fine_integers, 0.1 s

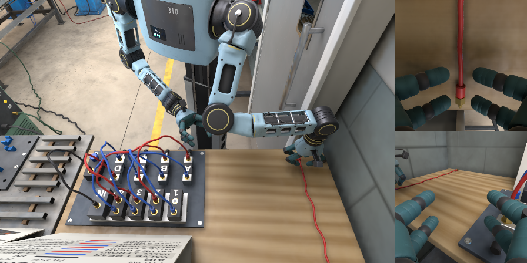R 239 180 938, 43 90 -4, 90 -43 0, 60, tips 19 -38 131, 19 38 131, -19 38 131, -19 -38 131. L 114 528 864, 0 -1 -100, 50 -86 1, 22, tips 19 19 109, 19 -19 109, -19 -19 109, -19 19 109. Base. Camera 670 483 1591, -52 -38 -77, -53 84 -6
23913,18047,93820,-15583,-9888,-15077,6041,1862,-3828,13119,1857,3833,13063,-1857,3836,13111,-1857,-3835,13124,11376,52804,86445,30262,8197,7,2176,1855,1880,10894,1857,-1916,10909,-1857,-1908,10911,-1857,1874,10888,0,0,0

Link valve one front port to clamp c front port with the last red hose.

23908,18051,93820,-15583,-9887,-15079,6002,1862,-3887,13076,1857,3798,13062,-1857,3828,13118,-1857,-3896,13043,11144,52763,84701,30271,8200,12,2159,1855,1869,10888,1857,-1988,10948,-1857,-1890,10900,-1857,1868,10896,-4,-1,-2
